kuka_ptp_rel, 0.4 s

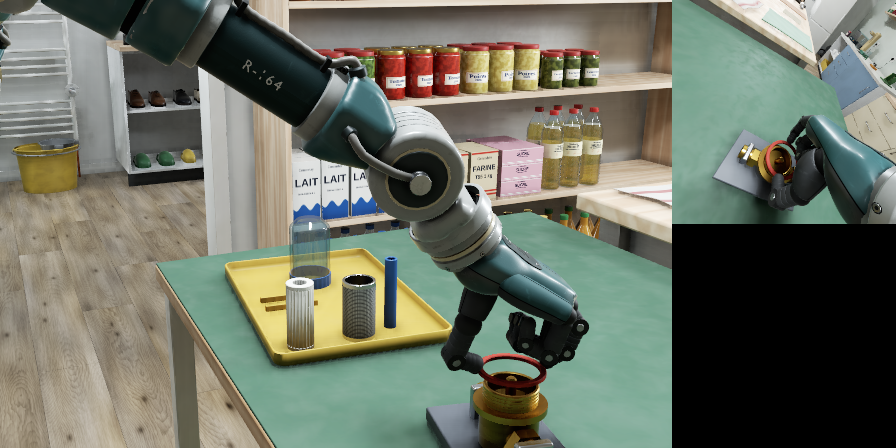R joints 13 115 -54 86 131 -20 -5, 378 -654 89, 3 8 -100, 87 -49 -2, 33, tips 16 14 109, 16 79 109, 6 45 64, -10 42 57, -22 41 52. Torso joints 630. Base. Camera -122 -1050 411, 59 75 -29, 79 -62 0

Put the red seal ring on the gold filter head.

PTP_REL {A1 -0.18, A2 -0.49, A3 -0.06, A4 -0.23, A5 -0.22, A6 0.32, A7 0.01}
GRIP(18.2)
